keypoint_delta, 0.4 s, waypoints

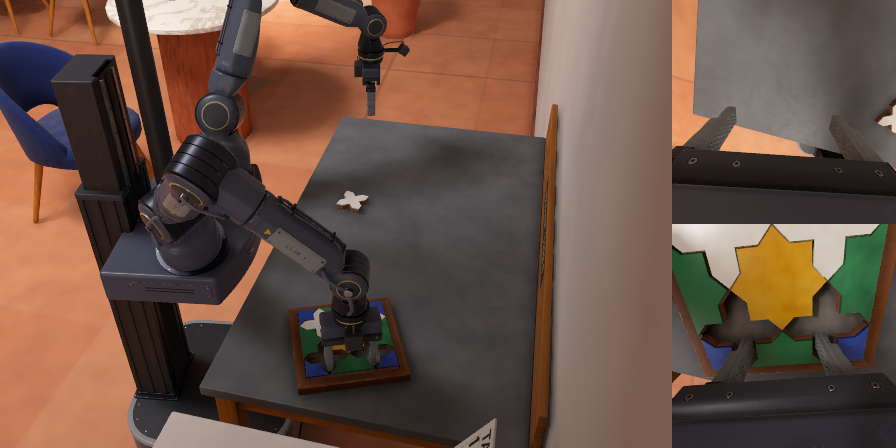R 0 1016 883, -1 100 0, 99 1 14, 72. L 72 881 1695, 1 100 1, -4 1 -100, 110. Base. Camera 1044, -2 61 79, 100 3 0

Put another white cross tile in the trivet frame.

R500492500495499499504499500 L500500500500500505500500496 B500500500
